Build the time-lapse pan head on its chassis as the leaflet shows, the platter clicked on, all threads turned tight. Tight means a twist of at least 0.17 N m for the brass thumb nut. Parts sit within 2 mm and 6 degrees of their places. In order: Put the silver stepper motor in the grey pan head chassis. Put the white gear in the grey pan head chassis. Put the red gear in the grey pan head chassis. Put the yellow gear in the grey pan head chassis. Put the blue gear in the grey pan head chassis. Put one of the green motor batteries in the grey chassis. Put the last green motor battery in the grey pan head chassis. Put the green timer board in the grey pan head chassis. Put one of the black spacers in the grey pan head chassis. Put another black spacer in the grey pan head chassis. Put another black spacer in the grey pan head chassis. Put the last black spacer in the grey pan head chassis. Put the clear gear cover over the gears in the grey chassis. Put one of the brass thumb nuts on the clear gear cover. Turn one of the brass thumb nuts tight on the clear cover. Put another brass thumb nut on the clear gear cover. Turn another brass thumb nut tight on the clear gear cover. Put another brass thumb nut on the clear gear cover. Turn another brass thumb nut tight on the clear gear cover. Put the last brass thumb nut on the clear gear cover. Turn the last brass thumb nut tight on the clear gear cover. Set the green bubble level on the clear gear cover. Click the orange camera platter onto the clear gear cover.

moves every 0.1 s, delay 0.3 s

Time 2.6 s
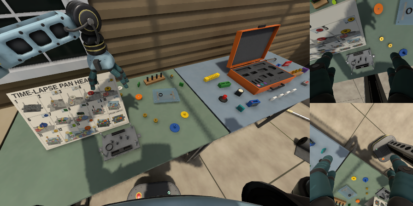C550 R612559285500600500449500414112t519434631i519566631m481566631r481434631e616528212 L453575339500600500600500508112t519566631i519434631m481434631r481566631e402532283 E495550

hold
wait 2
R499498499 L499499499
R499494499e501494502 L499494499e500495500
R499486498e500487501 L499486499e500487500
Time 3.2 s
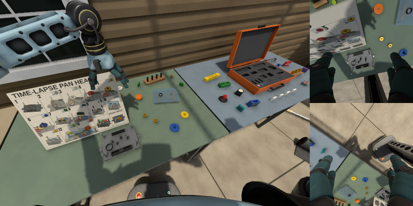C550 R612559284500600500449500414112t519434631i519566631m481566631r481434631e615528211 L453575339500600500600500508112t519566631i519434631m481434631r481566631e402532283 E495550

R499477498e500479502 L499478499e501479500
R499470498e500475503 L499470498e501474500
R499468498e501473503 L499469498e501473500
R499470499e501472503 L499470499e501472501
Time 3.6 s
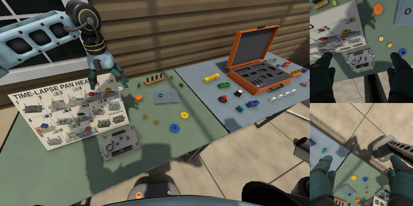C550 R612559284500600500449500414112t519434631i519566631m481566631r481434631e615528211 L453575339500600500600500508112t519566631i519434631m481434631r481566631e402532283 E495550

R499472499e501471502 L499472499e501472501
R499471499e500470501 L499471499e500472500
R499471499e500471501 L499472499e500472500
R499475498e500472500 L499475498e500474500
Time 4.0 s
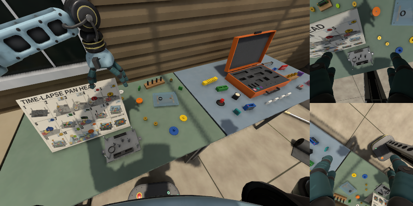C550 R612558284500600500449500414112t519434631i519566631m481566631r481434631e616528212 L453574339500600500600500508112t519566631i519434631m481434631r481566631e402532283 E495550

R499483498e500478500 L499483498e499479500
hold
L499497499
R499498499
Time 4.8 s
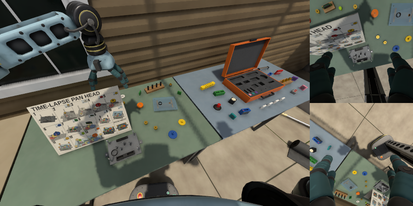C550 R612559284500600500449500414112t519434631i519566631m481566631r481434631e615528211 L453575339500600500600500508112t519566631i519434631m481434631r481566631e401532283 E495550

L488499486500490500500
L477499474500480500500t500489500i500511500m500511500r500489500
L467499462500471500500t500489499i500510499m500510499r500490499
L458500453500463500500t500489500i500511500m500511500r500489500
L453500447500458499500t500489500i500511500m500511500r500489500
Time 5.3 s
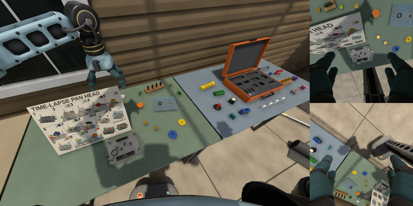C550 R612559284500600500449500414112t519434631i519566631m481566631r481434631e615528211 L451575336500600500599500515095t519555631i519444632m481444632r481556632e397533280 E495550

L450500445499456499500t500488500i500512500m500512500r500488500
L449500444499455500500t500488500i500511500m500511500r500489500
L448500445498455500500t500488500i500511500m500511500r500489500
L448500446498454500500t500495500i500512500m500512500r500488500
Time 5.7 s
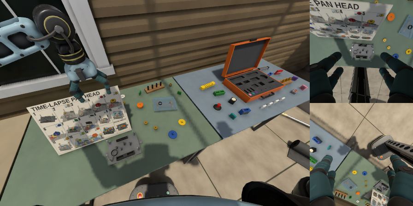C550 R612559284500600500449500414112t519434631i519566631m481566631r481434631e616528211 L437575322500600501584499554072t519543631i519455631m481455631r481545631e383535265 E495550

L447500447498454500500t500495500i500505500m500505500r500495500
L446500447498454500500t500497500i500505500m500505500r500495500
L445500447498455500500t500494499i500506499m500506499r500494499
L444500447498455500500t500486497i500520495m500521495r500480495
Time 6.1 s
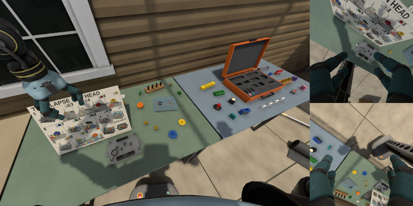C550 R612559284500600500449500414112t519434631i519566631m481566631r481434631e616528212 L418575302501600501540498592046t519531631i519469631m481469631r481531631e373543243 E495550

L443500447498454500500t500499500i500501500m500501500r500499500e505525435
L443500447498455501500t500504501e511515433
L444500449498457501500r500508502e517504435
L448499453498460502500e519497443
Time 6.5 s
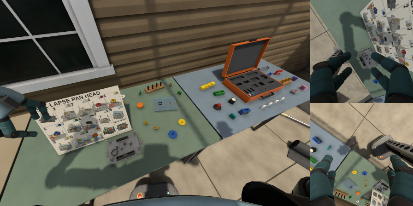C550 R612559285500600500449500414112t519434631i519566631m481566631r481434631e616528212 L402575287502600502495498600026t519521630i519479630m481479630r481521630e372553221 E495550

L459499463499469502500t500501500e518492456
L471499474499478501500e513489469
L483499485499487501500
hold
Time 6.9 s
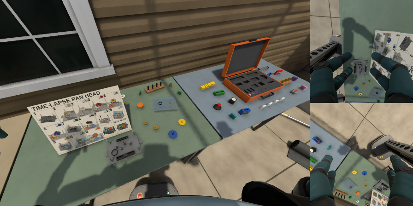C550 R612559285500600500449500414112t519434631i519566631m481566631r481434631e616528212 L384576272501600501449500586040t519528631i519472631m481472631r481527631e377554201 E495550

hold
hold
hold
hold
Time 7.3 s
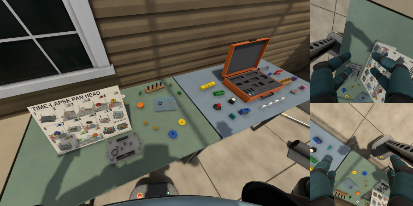C550 R612559285500600500449500414112t519434631i519566631m481566631r481434631e616528212 L378575266500600501436500577040t519528631i519472631m481472631r481527631e380552197 E495550

B500500502
B501498508
B502495517
B503493527
B504492535
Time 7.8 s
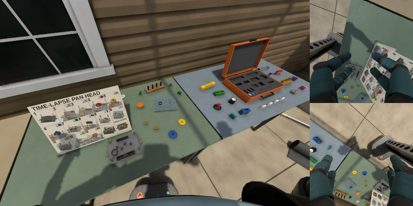C550 R612559285500600500449500414112t519434631i519566631m481566631r481434631e616528213 L378575266500600500436500577040t519528631i519472631m481472631r481527631e380552196 E495550

B506490543
B507487551
B507485558
B508484564
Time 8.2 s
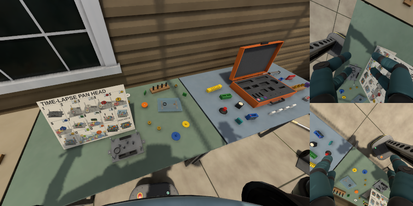C550 R612559285500600501449500414112t519434631i519566631m481566631r481434631e616528212 L378575266500600500436500577040t519528631i519472631m481472631r481527631e380552197 E495550

B509484569
B510483574
B510481577
B510480579
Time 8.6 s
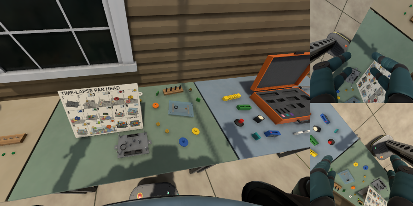C550 R612559285500600500449500414112t519434631i519566631m481566631r481434631e617528216 L378575266500600500436500577040t519528631i519472631m481472631r481527631e381552194 E495550

B510481581
B511481581
B511481580
B510481579
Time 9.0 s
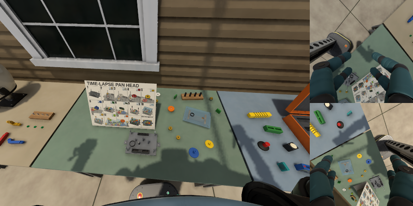C550 R612559285500600500449500414112t519434631i519566631m481566631r481434631e617528216 L378575266500600500436500577040t519528631i519472631m481472631r481527631e381552193 E495550

B510482576
B509482572
B509484567
B508485561
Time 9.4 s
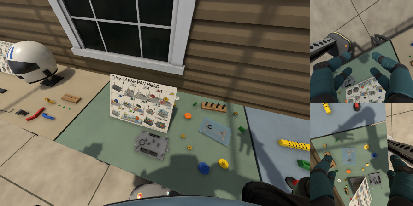C550 R612559285500600500449500414112t519434631i519566631m481566631r481434631e617528216 L378575266500600500436500577040t519528631i519472631m481472631r481527631e381552194 E495550

B507487554
B506488547
B505490539
B503493531
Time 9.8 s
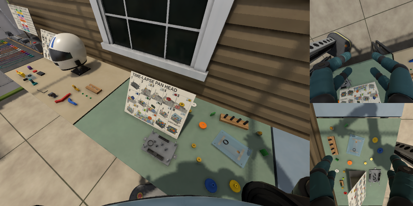C550 R612559285500600500449500414112t519434631i519566631m481566631r481434631e616528215 L378575266500600500436500577040t519528631i519472631m481472631r481527631e380552195 E495550

B502495522
B502497513
hold
hold
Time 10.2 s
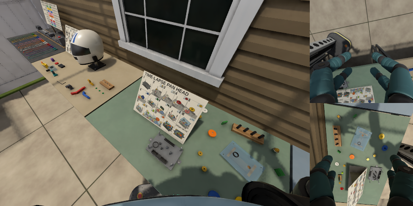C550 R612559284500600500449500414112t519434631i519566631m481566631r481434631e616528213 L378575266500600500436500577040t519528631i519472631m481472631r481527631e380552196 E495550

hold
hold
hold
hold
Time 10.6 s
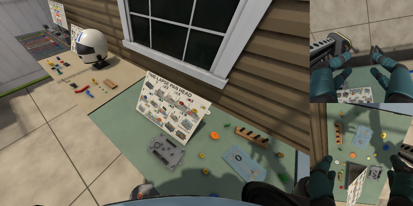C550 R612559284500600500449500414112t519434631i519566631m481566631r481434631e616528212 L378575266500600500436500577040t519528631i519472631m481472631r481527631e380552197 E495550

hold
E496500
E476498
E447496
E420494
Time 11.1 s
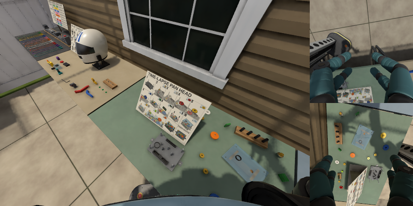C550 R612559285500600500449500414112t519434631i519566631m481566631r481434631e616528212 L378575266500600500436500577040t519528631i519472631m481472631r481527631e380552196 E495550

E412493
E426494
hold
hold
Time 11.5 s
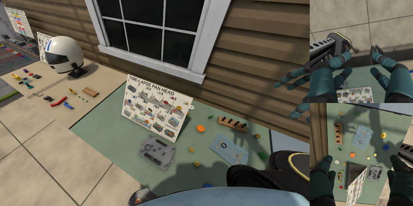C549 R592559314500600500475500403112t519434631i519566631m481566631r481434631e616529245 L372576231500600500417500556040t519528631i519472631m481472631r481527631e394552165 E479549

hold
hold
hold
hold
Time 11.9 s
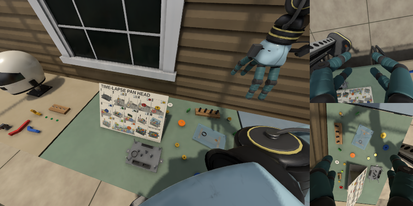C548 R578560327500600500490500400112t519434631i519566631m481566631r481434631e612529263 L374576211500600500410500543040t519528631i519472631m481472631r481527631e405553149 E470548

hold
R504506501500494500500t500509500i500491500m500491500r500509500e499497496
R508515503500487501500t500512500i500488500m500488500r500512500e499497491
R516529507500476501500t500511500i500489500m500489500r500511500e501503492
R524541510500465502500t500511499i500489499m500490499r500510499
R532552514500455502500t500511500i500489500m500489500r500511500
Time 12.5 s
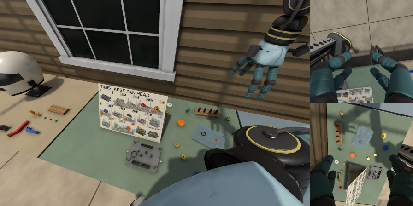C548 R580563328499600500499500400097t519444631i519557632m481557632r481443632e612528262 L374576211500600500410500543040t519528631i519472631m481472631r481527631e405553149 E470548

R536559516500449503500t500511500i500489500m500489500r500511500
R539563518499445502500t500512500i500488500m500488500r500512500
R541564519499444502500t500512500i500489500m500489500r500511500
R542565520499443501500t500512500i500489500m500489500r500511500
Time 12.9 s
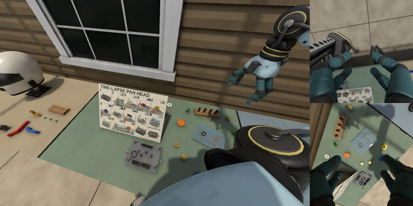C548 R590580332496600498548500412073t519456631i519545631m481545631r481455631e614533261 L374576211500600500410500543040t519528631i519472631m481472631r481527631e405553149 E470548

R543565520499444501500t500512500i500488500m500488500r500512500
R544565522499444501500t500512500i500488500m500488500r500512500e501516528
R545565523499444500500t500511500i500488500m500488500r500512500e500520531
R545565525499443499500t500505500i500493500m500489500r500511500
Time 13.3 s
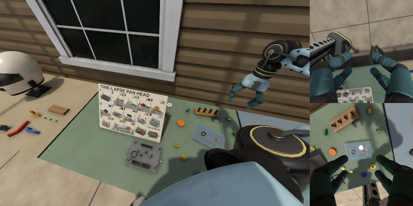C548 R604602339496600493592501460045t519471631i519532631m481533631r481467631e615538266 L374576211500600500410500543040t519528631i519472631m481472631r481527631e405553149 E470548

R544565526499443499500t500503500i500494500m500494500r500506500
R543565527499443498500t500504499i500495499m500495499r500505499
R543564528499444498500t500511497i500485495m500486495r500514495
R540560528500446497500t500501500i500498500m500499500r500501500
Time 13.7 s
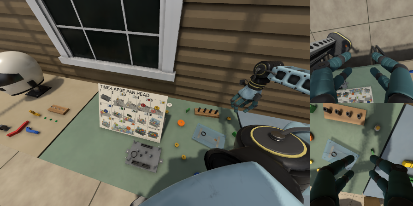C548 R617621346500599489599502516029t519479631i519524631m481522631r481478631e614545279 L374576211500600500410500543040t519528631i519472631m481472631r481527631e405553149 E470548

R536555527500451497500t500497501
R528542522501461497500
R520529516501472497500
R512516509502483498500
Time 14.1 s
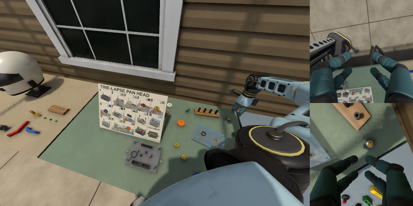C548 R630642355507599489571502570018t519483631i519517630m481517630r481483630e608553295 L374576211500600500410500543040t519528631i519472631m481472631r481527631e405553148 E470548

hold
R502502501501497499500
hold
hold
